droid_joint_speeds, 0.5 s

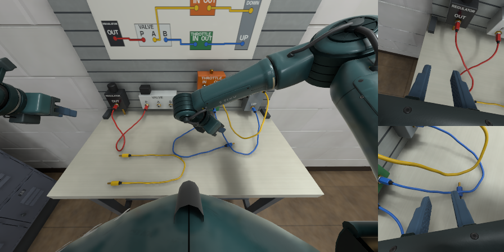R joints 109 8 -118 102 -99 101 -31, 459 -116 107, 36 -61 -70, -86 -51 0, 34. L joints 74 96 -61 129 76 -67 37, 425 395 201, 63 2 -78, 1 -100 -1, 34. Torso joints 374. Base. Head 0 45. Camera 111 0 455, 71 0 -70, 0 -100 0

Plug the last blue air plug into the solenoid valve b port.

[-0.21, -0.11, -0.13, -0.15, 0.15, 0.02, 0.43, 0.69, 0.00, 0.00, 0.00, 0.00, 0.00, 0.01, 0.00, 0.69, 0.002, 0.000, 0.000, 0.000, 0.00, 0.00]
